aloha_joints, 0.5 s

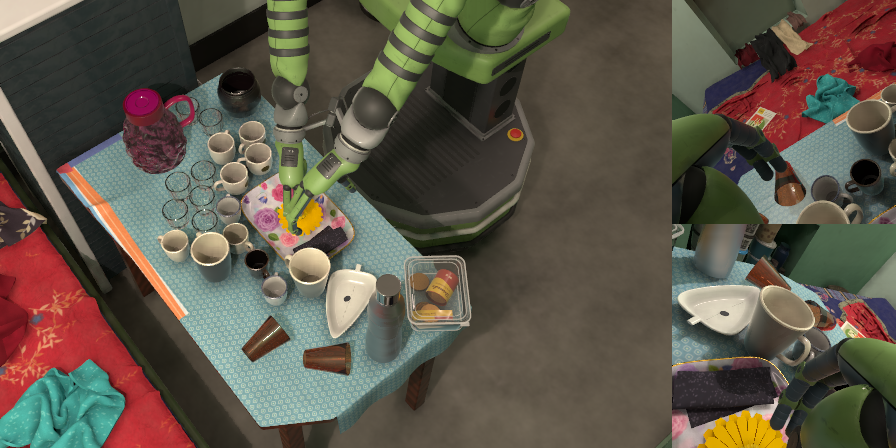R joints -34 68 -5 91 33 -6 -50, 607 186 697, 0 -1 -100, 71 70 0, 46, tips 15 11 146, 23 72 143, 6 72 143. L joints -9 27 -24 114 6 1 -21, 640 332 865, 0 0 -100, -100 0 0, 118, tips 15 27 141, 23 -110 144, 6 -110 144. Torso joints 405. Camera 1122 995 2116, -32 -42 -85, -78 63 -2
[-0.165, 0.468, -0.421, 1.986, 0.099, 0.020, -0.363, 1.00, 0.015, 0.027, 0.141, 0.023, -0.110, 0.144, 0.006, -0.110, 0.144, -0.590, 1.191, -0.088, 1.589, 0.572, -0.096, -0.869, 0.39, 0.015, 0.011, 0.146, 0.023, 0.072, 0.143, 0.006, 0.072, 0.143, 0.405]

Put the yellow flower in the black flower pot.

[-0.167, 0.467, -0.422, 1.986, 0.099, 0.022, -0.363, 1.00, 0.015, 0.027, 0.141, 0.023, -0.110, 0.144, 0.006, -0.110, 0.144, -0.529, 1.280, -0.020, 1.542, 0.608, -0.162, -0.959, 0.40, 0.015, 0.010, 0.146, 0.023, 0.072, 0.143, 0.006, 0.072, 0.144, 0.404]
